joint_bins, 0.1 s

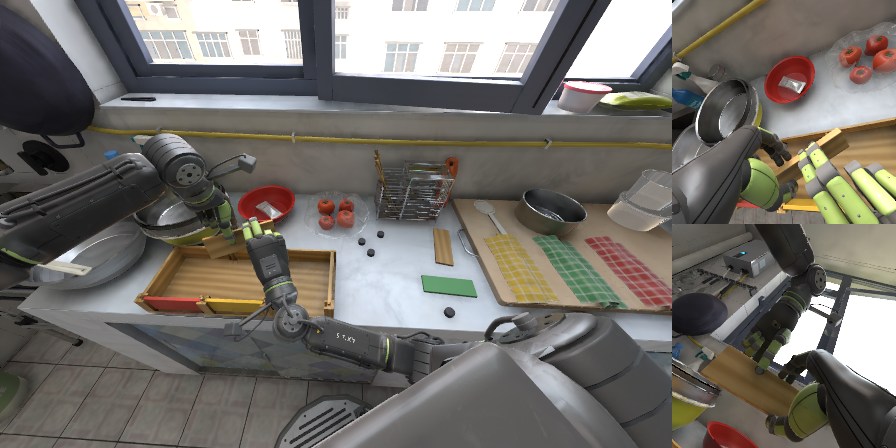R joints 12 10 -51 109 -83 -52 80, 505 -10 206, 95 0 -32, 32 0 95, 51, tips 15 14 125, 24 79 125, 7 79 125, -10 42 56, -22 42 51. L joints 91 21 -85 87 74 -87 63, 522 40 217, -31 0 -95, -95 5 31, 26, tips 15 -27 124, 23 -68 125, 6 -68 125, -10 -41 65, -21 -39 59. Torso joints 421. Base. Head -25 45. Camera 97 -34 612, 64 -30 -71, -42 -91 0

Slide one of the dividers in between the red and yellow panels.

128 128 128 128 128 128 128 96 128 128 128 128 128 128 128 128 128 128 128 128 128 128 128 128 128 128 128 128 128 128 77 128 128 128 128 128 128 128 128 128 128 128 128 128 128 128 128 128 128 128 128 128
